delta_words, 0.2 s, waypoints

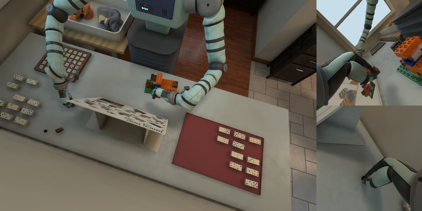R -436 840 348, 1 100 -3, 9 -3 -100, 0, tips 13 30 105, 13 48 105, 5 37 59. L 30 728 364, -37 90 22, 86 42 -28, 4, tips 14 -28 104, 14 -50 105, 6 -38 53. Base. Camera 1597, 6 92 39, 100 -6 0

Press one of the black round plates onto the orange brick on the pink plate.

R up 2 near 1t500503499i500497499m500500500 L right 0 close 4t501485495i501515495m500500500
